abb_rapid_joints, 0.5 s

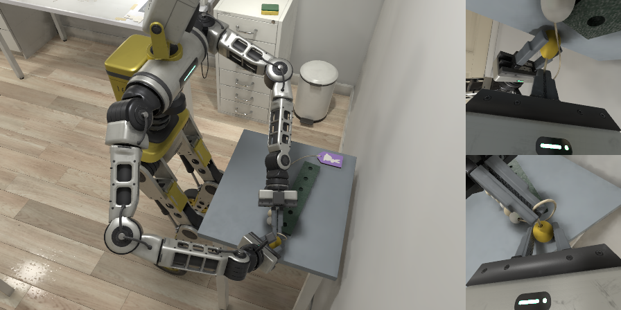R joints 28 57 -44 82 -63 50 -78, 481 -249 23, 32 74 -59, 92 -39 0, 36. L joints 77 -5 -113 67 -145 5 -126, 480 -244 81, 29 -84 -47, 95 32 0, 3. Torso joints 420. Base. Camera 534 -743 1021, -23 59 -77, 93 36 0
T_ROB_R: MoveAbsJ [27.8,56.9,-44.5,82.3,-63.1,50.0,-78.3], vmax, fine, tool0;
T_ROB_R: g_MoveTo 35.8;
T_ROB_L: MoveAbsJ [77.4,-5.2,-113.2,66.8,-145.4,4.7,-126.5], vmax, fine, tool0;
T_ROB_L: g_MoveTo 2.8;
Set_torso [420.1];
Set_base [0.0,0.0,0.0];

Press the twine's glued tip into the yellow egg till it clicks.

T_ROB_R: MoveAbsJ [27.7,56.7,-44.4,82.0,-62.9,50.1,-78.8], vmax, fine, tool0;
T_ROB_R: g_MoveTo 49.8;
T_ROB_L: MoveAbsJ [77.3,-5.4,-113.3,66.6,-145.4,4.7,-126.5], vmax, fine, tool0;
T_ROB_L: g_MoveTo 0.0;
